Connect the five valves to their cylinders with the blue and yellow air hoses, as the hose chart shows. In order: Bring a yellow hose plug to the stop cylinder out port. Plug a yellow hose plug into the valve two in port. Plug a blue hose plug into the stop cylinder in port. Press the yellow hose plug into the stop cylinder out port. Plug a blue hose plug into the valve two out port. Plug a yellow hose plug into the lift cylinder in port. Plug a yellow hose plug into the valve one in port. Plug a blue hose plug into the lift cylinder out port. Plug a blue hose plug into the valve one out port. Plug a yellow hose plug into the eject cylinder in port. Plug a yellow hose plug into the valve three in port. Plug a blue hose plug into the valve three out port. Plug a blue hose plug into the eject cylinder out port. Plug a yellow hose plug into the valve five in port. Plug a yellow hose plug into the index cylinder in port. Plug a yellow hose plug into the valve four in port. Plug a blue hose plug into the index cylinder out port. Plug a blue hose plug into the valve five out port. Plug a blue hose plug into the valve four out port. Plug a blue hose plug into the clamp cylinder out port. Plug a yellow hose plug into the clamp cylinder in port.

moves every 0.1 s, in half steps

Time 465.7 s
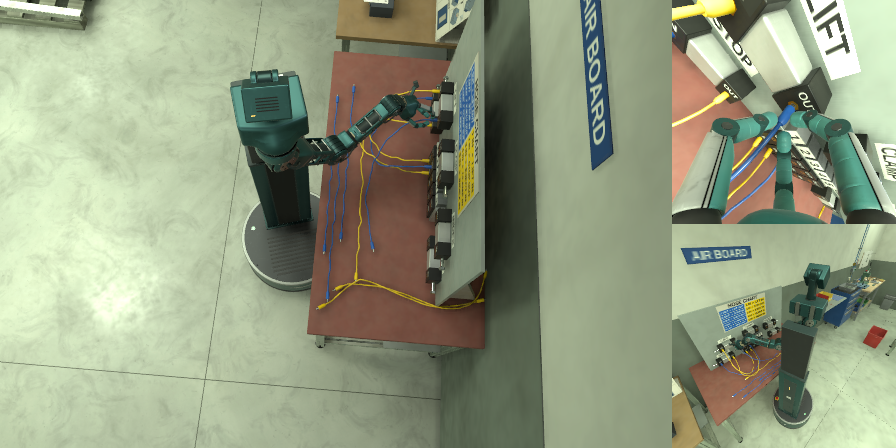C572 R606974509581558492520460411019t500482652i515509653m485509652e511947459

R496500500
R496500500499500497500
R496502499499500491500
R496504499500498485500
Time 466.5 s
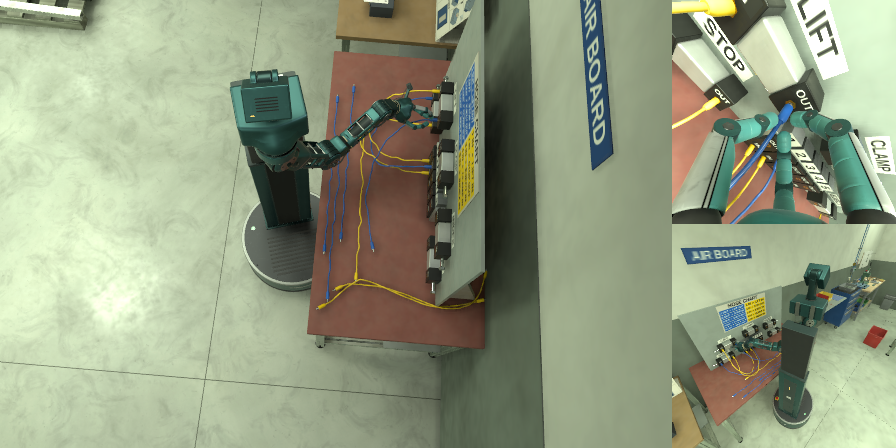C572 R604975509591542492513455412018t500483652i515509653m485509652e504952456

R497504497498498478500
R496504499497496480500
R496504499499498487500
hold
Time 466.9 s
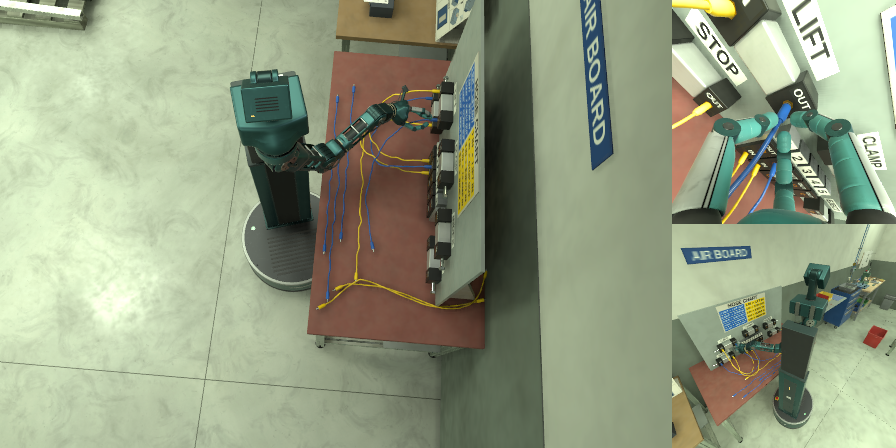C572 R604975508595531493509453412018t500483652i515509653m485509652e501955454

hold
Rt500502500i498499500m501499500
Rt500504500i495497500m504498500
Rt500504500
Rt500504500m504498500
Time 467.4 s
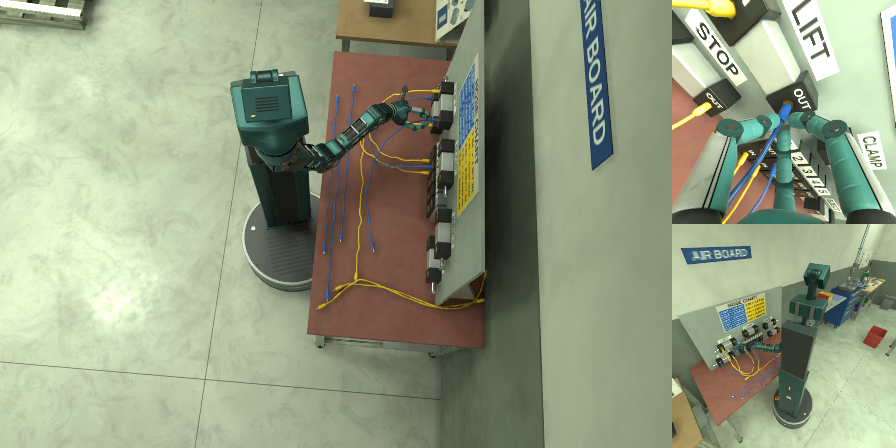C572 R604975509595531493509453412012t500486652i512507653m487507652e500955454

Rt500503499i495497498m504498499
Rt500510495i487493492m512493493
Rt500501499i498499499m501499499
Rt500505498i496498498m506497497
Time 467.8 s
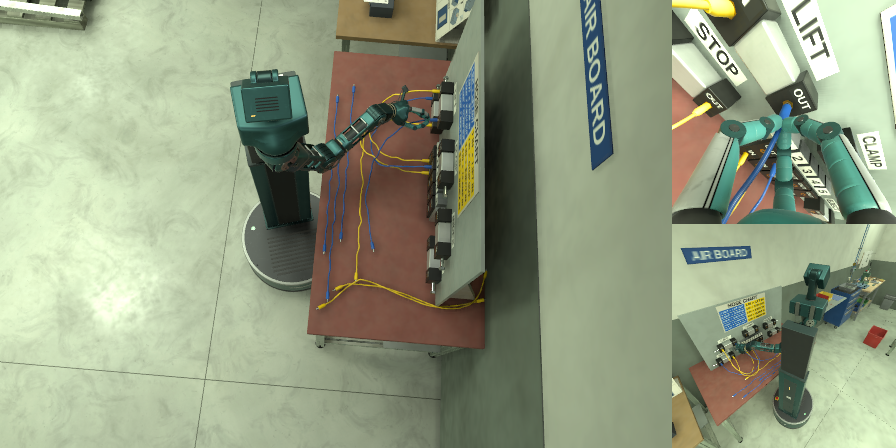C572 R604975508595531493509453412002t500489651i505503649m491505651e500955454

Rt500509496i492496496m511493494
Rt500515493i485492490m518490489
Rt500513493i487493491
Rt500511495i491495494m514492492
Rt500509496i494496496m511494494
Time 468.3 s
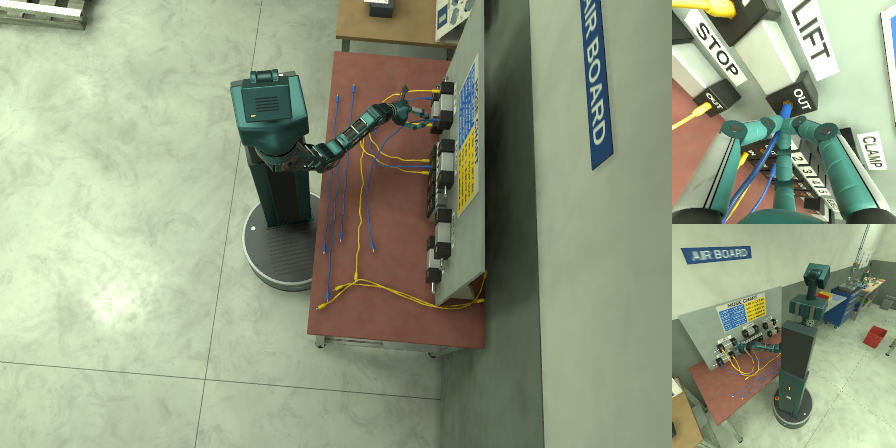C572 R604975509595531493509453412000t500490652i503502649m492505651e500955454

Rt500506497i496498498m508495496
R504500500t500505498i498499499m507496497
R511502500t500504498i499500500m505497498
R513502499t500503499i501501501m504498499
R518500498t500502499i502501501m503498499
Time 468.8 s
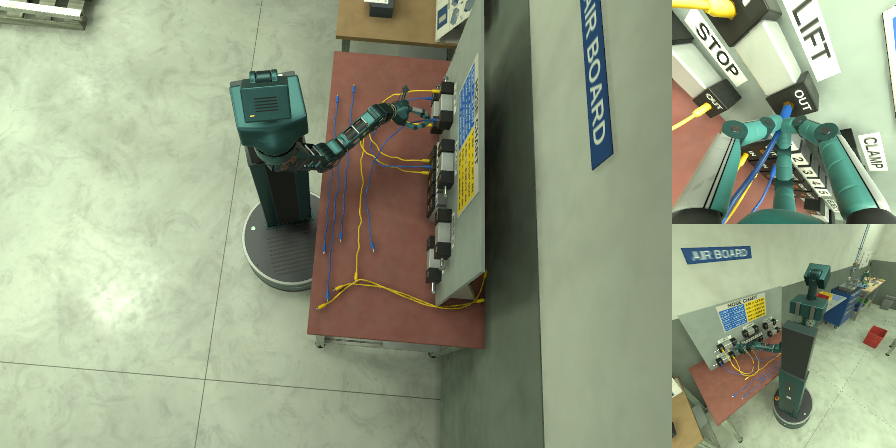C572 R604976509595531493509453412000t500489652i503502649m491505652e501954455

R520500497t500501499m502499499
R524500499t500501500i503502502
R522500498m501499500
Rt500503499i502501502m504498498
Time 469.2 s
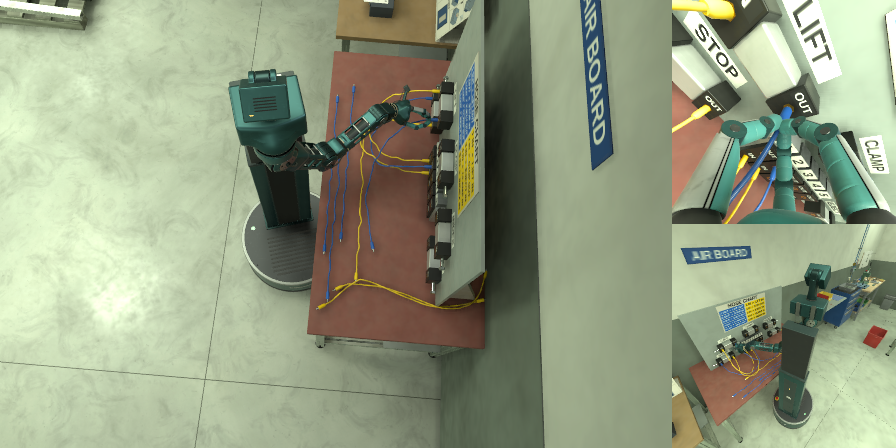C572 R606976509595531494510453412000t500489652i502501648m490506652e503953455

Rt500504498m505497498
Rt500503499i504502503m504498499
Rm503498499
Rt500502499
Ri505503504m502499499
hold
Rt500502500
R519500495t500503499i504502503m504498498
R524500494i503502503
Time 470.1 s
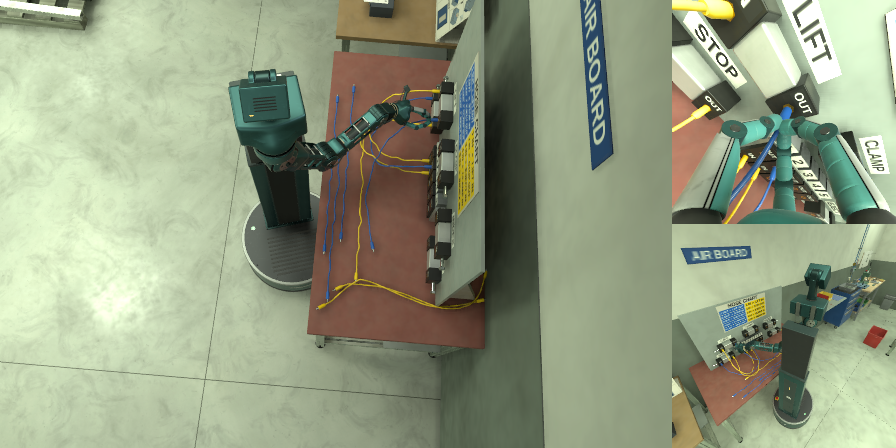C572 R606976509595531494510453412000t500489652i501501648m490506652e503953455

Ri504502503
Ri505503504m503498499
R524500494
Ri504502504
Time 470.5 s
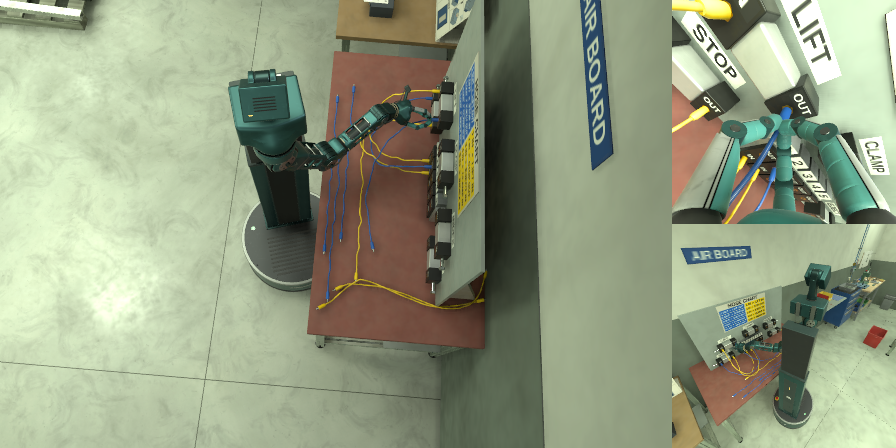C572 R607975509595531494510453412000t500489652i501501647m490506652e503953455

hold
Ri505503504
Rt500502499
Ri506503504m502499499
R515500495
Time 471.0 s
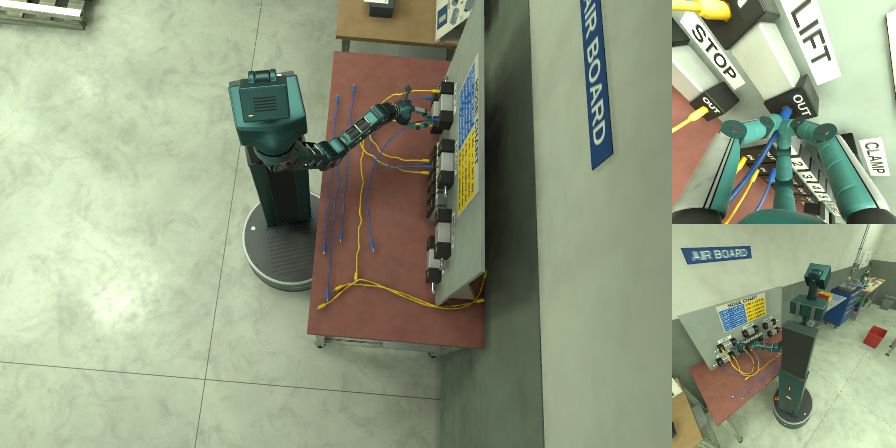C572 R607975509595531494510453412000t500488652i501500647m490506652e503953455

R510500495t500501500i508504505m501500500
R504500495t500498500i511506505m498501500
R496500499t500496500i513507505m496502500
R487496499t500496500i513508505
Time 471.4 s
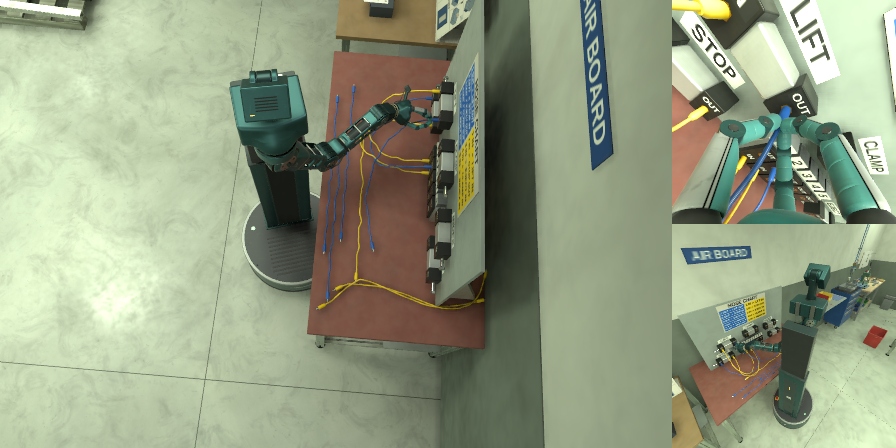C572 R606975509595531493509453412007t500487652i507504651m489507652e502953455

R478478500500500506500t500496500
R471456502501498513500t500498500i503502500
R467456502502500516500
R463472496502504518500t500501500
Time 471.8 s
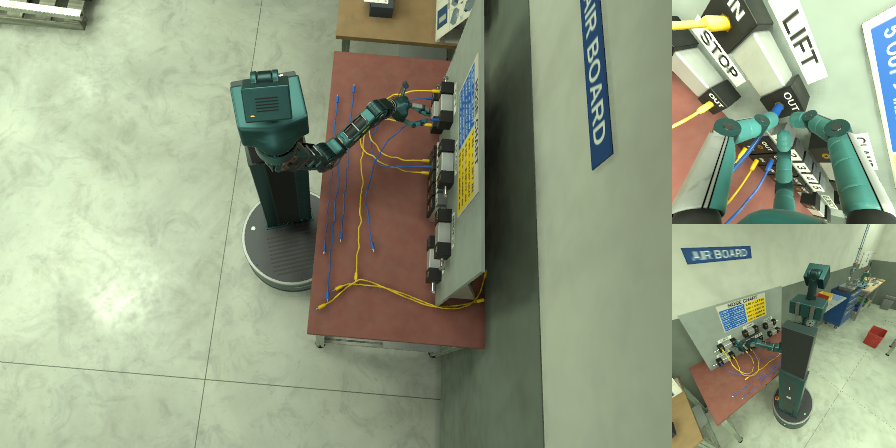C572 R601969509592538494513454412016t500483652i514508652m486508652e501954455

R450488478502508518500
R437502458502514518500
R426508441502518516500
R424506431503520514500
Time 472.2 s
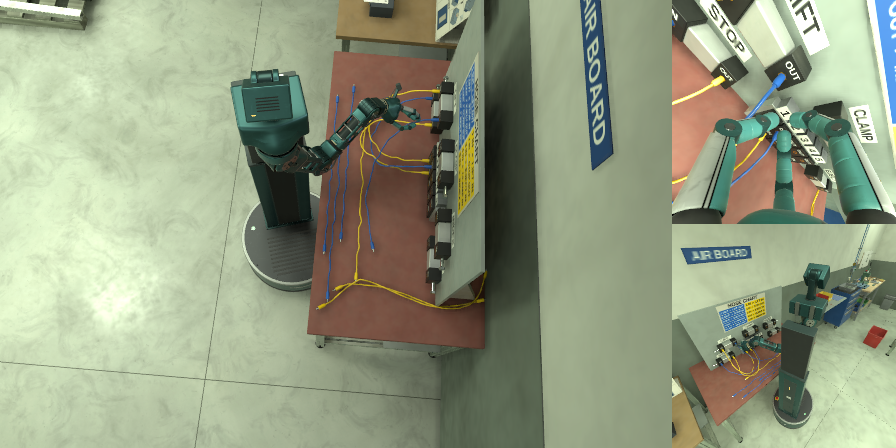C572 R591968503587548489512457411016t500484652i514508652m486508652e495958451

R436508428502522512500
R451512429501522509500
R461518429502526507500
R466526427502530507500
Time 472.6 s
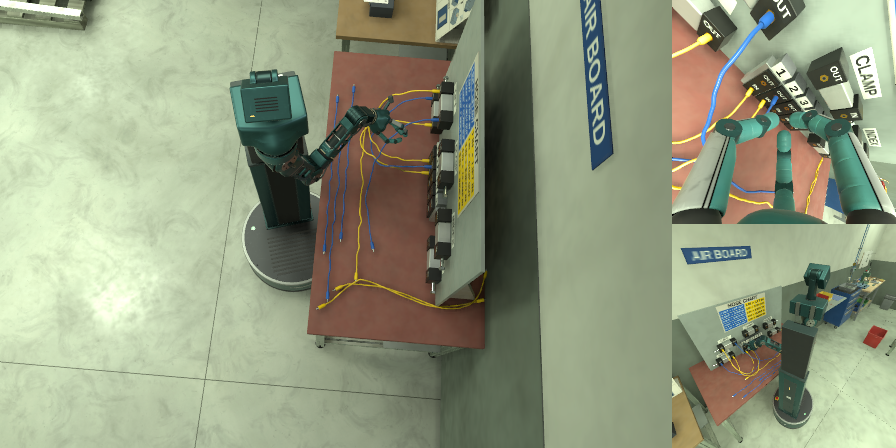C572 R577971486579556475500459409016t500484652i514508652m486508652e487962444

R472532423500534504500
R475538421501538503500
R475542421501540503500
R476544424501538503500
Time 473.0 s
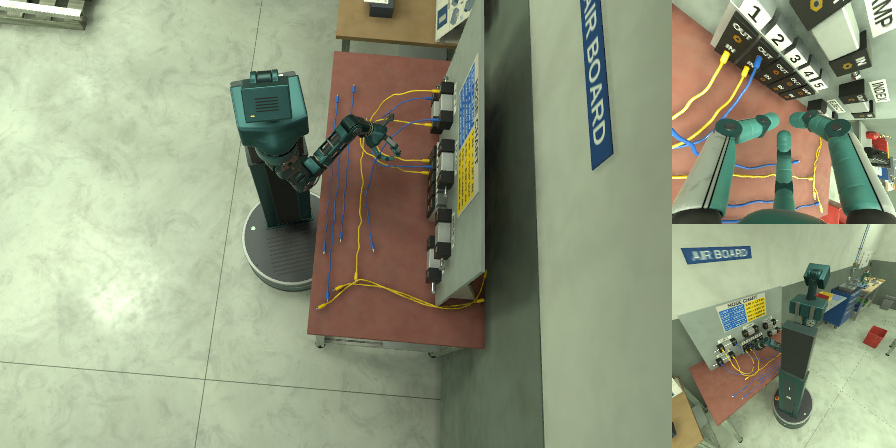C572 R571979468569558457478460411016t500484652i514508652m486508652e482964438

R479546427499536502500
R480546430499536502500
R479542434502532501500
R478540436502528501500
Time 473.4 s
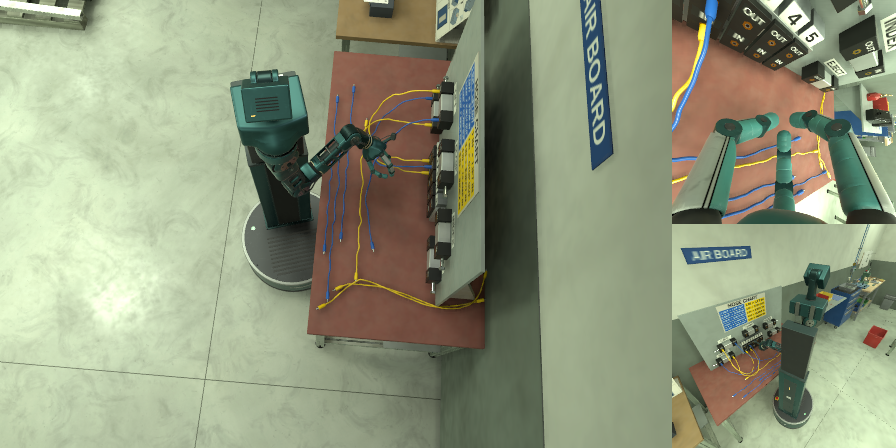C572 R566988453555560441456460419016t500484652i514508652m486508652e477966434

R481538439502526501500
R481538443501522503500
R483536446501520503500
R483534446500520500500
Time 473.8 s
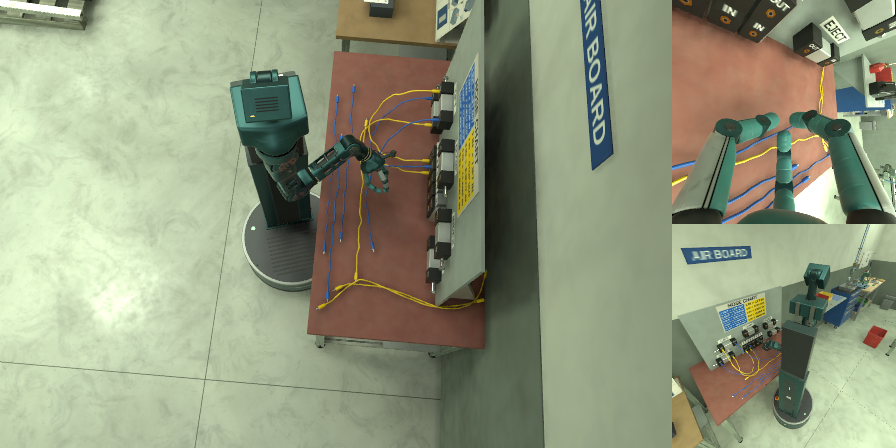C572 R562996440543561434444461427016t500484652i514508652m486508652e473966430

R484534448500520500500
R486534449502518501500
R485534451502518501500
R482534452500518500500
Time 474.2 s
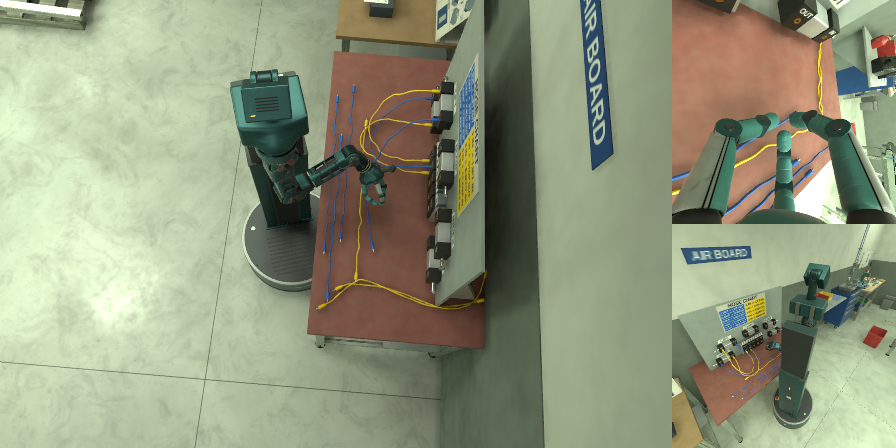C572 R558999429533562429434461435016t500484652i514508652m486508652e470966427

R483534455500516500500
R485532456500516500500
R486530458500514500500
R486530460500514500500
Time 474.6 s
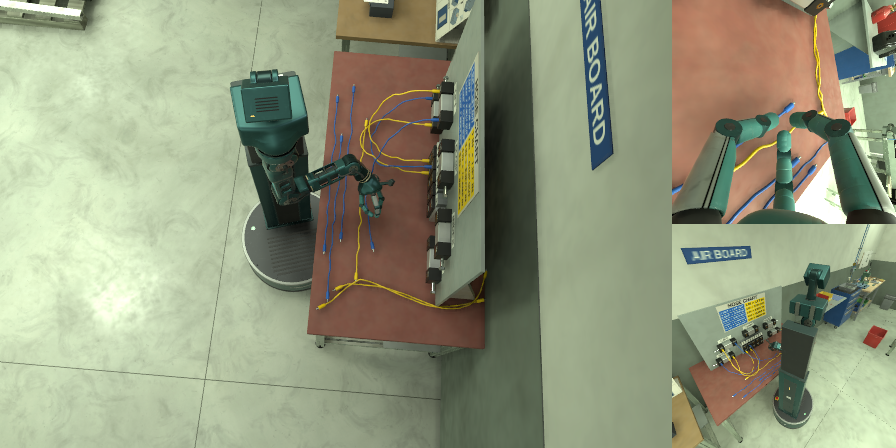C572 R555999420525562425427461444016t500484652i514508652m486508652e468966426

R487530463500514500500
R488528465500512500500
R489528468500510500500
R488528470500510500500
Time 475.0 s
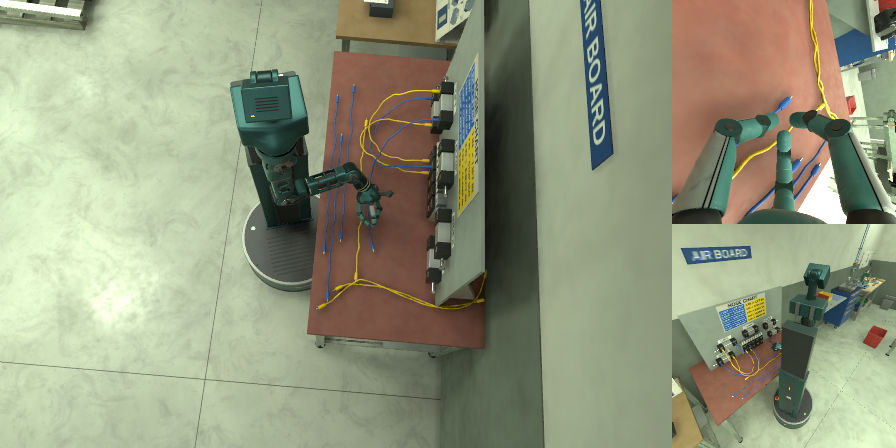C572 R552999413518562424423461450016t500484652i514508652m486508652e467966426

R491526475498508499500
R495522481498506499500
R497514486
R498508493501502498500
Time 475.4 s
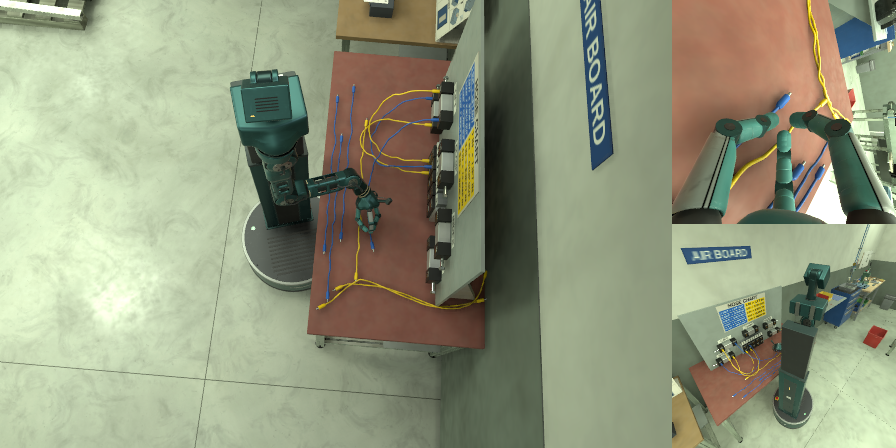C572 R551999407514561422420461455016t500484652i514508652m486508652e466966426

R499506497500502500500
hold
R500500500
hold
Ri499500500
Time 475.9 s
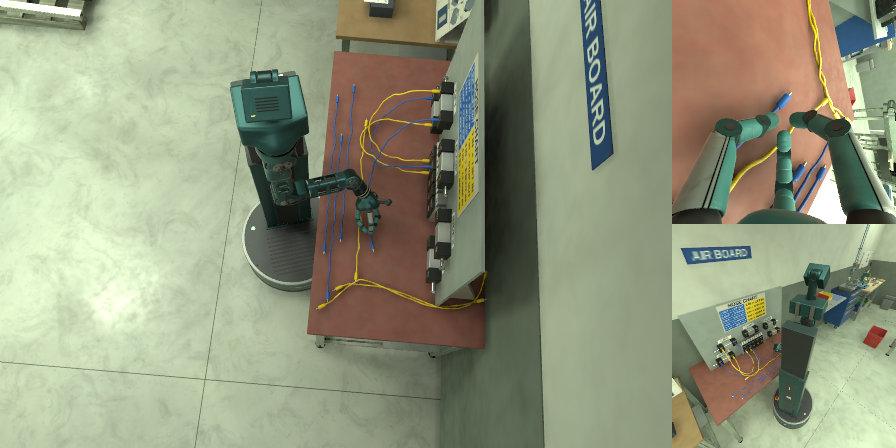C572 R550999407513561422420461455016t500484652i514508652m486508652e467966426

R501500496
R504504491
R504508484
R506512479
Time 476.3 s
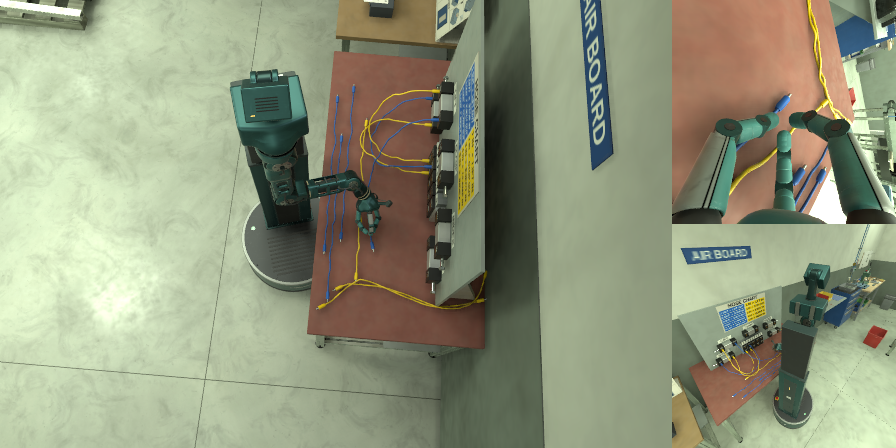C572 R551999405513561422420461455015t500484652i514508652m486508652e467966426

R505516476
R504518478
R505516483
R504516484
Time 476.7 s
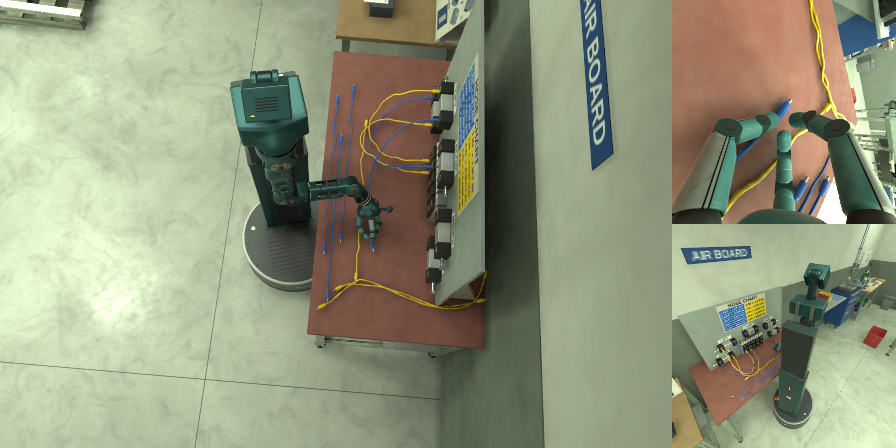C572 R552999401513561422420461455015t500484652i514508652m486508652e468966426

R503514488
R499512491
R500508496
R500506500
